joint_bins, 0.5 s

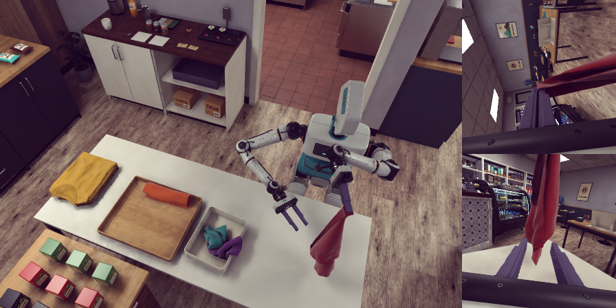R joints 59 58 -79 115 -31 -6 101, 549 -59 207, 63 77 -10, 77 -63 0, 50. L joints 122 3 -78 68 35 -101 -22, 637 87 603, 90 40 -21, -19 -9 -98, 2. Torso joints 337. Base. Camera 1395 -118 1721, -60 -23 -77, -35 94 -1

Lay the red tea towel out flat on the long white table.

122 109 170 66 137 241 117 94 130 136 132 148 131 115 131 0 128 128 128 128
